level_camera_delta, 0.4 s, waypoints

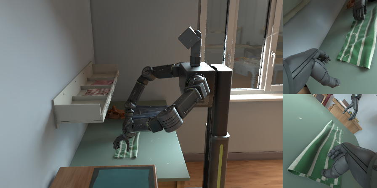R -109 853 1691, 0 100 0, -17 0 -98, 41, tips 12 12 104, 18 66 105, 4 66 105, -10 67 102, -23 68 92. L -127 767 1316, 0 100 0, 82 0 -58, 60, tips 12 -3 104, 18 -75 105, 3 -75 105, -11 -75 102, -23 -77 91. Base. Camera 867, -1 31 95, 100 2 0

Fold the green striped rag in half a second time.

R499503497500500500492t500505500i500495500m500496500r500495500l500495500 L500500500500500500501t500500500i500500500r500500500l500500500 B500500500
